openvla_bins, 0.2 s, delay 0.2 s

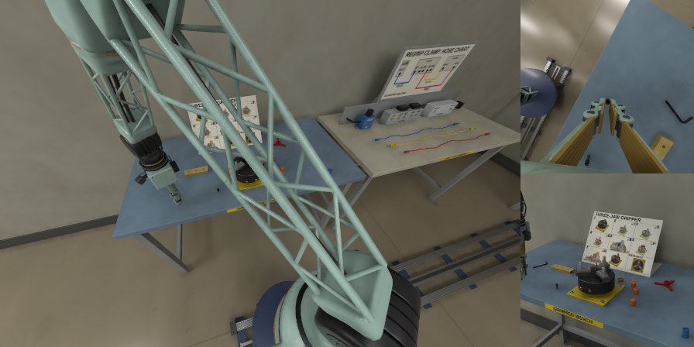R -383 118 811, -1 66 75, -60 -60 52, 11. Camera 745, 0 -67 -74

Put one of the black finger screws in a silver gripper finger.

156 102 127 128 112 111 0
